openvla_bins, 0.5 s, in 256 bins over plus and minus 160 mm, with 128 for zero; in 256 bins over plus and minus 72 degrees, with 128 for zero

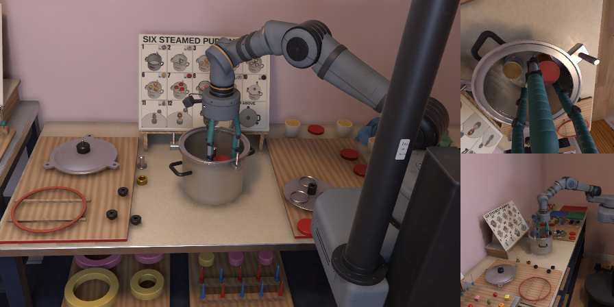R -34 8 1360, -6 84 54, 53 48 -70, 71. Base. Camera 864, 7 -84 -54

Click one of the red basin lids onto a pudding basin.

126 150 143 128 128 128 139 128 128 128
